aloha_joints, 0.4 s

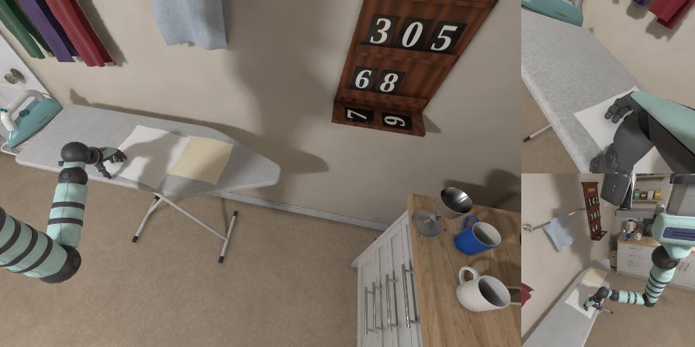R joints -20 -7 119 3 -78 -2, 380 145 -14, -5 -2 -100, 94 32 -6, 67, tips 15 7 125, 24 88 125, 5 90 125, -14 87 122, -36 87 109. Torso joints 439. Base. Camera -77 -575 823, 56 13 -82, 22 -97 0
[-0.343, -0.130, 2.072, 0.052, -1.354, -0.042, 0.70, 0.015, 0.007, 0.125, 0.024, 0.088, 0.125, 0.005, 0.090, 0.125, -0.014, 0.087, 0.122, -0.036, 0.087, 0.109, 0.439, 0.000, 0.000, 0.000]

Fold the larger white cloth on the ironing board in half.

[-0.397, -0.281, 2.144, 0.010, -1.176, -0.008, 0.67, 0.015, 0.007, 0.125, 0.024, 0.087, 0.126, 0.005, 0.085, 0.126, -0.015, 0.087, 0.122, -0.036, 0.088, 0.110, 0.439, 0.000, 0.000, 0.000]
